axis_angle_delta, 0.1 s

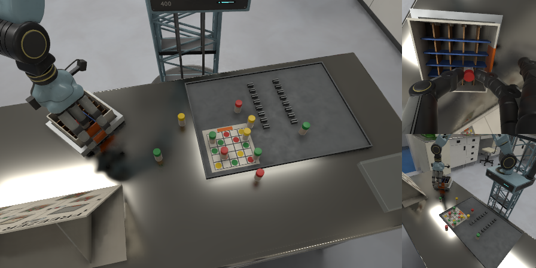R 588 -304 950, 2 2 -100, 64 77 3, 16, tips 0 -21 175, 30 97 176, 0 18 178, -30 95 176. Camera 1022 30 1583, -51 2 -86, 4 100 0

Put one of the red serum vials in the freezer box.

position: 0.0 0.1 0.0; gripper: 1.7; thumb: 0.0 -0.1 0.0; index: 0.0 0.1 0.0; middle: 0.0 0.0 0.0; ring: 0.0 0.1 0.0
